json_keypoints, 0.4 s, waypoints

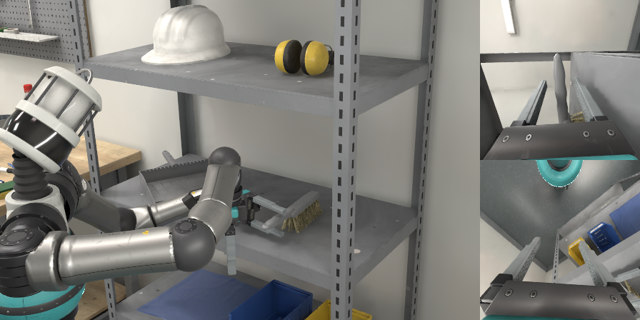R 399 40 77, 0 0 -100, 0 100 0, 80. L 546 224 63, 65 -75 -7, -11 0 -99, 54. Camera 305 -1161 763, 10 93 -35, 99 -12 -4
{"right": {"points": [398.8, 40.1, 196.8, 398.8, -9.9, 76.8, 398.8, 90.1, 76.8]}, "left": {"points": [467.2, 314.8, 72.2, 541.5, 224.4, 26.3, 549.6, 224.2, 100.3]}}

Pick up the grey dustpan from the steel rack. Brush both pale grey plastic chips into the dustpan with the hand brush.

{"right": {"points": [400.9, 40.5, 198.8, 399.2, -8.0, 78.2, 402.7, 92.0, 79.4]}, "left": {"points": [417.1, 368.7, 83.1, 491.8, 280.1, 34.6, 504.1, 281.5, 107.9]}}
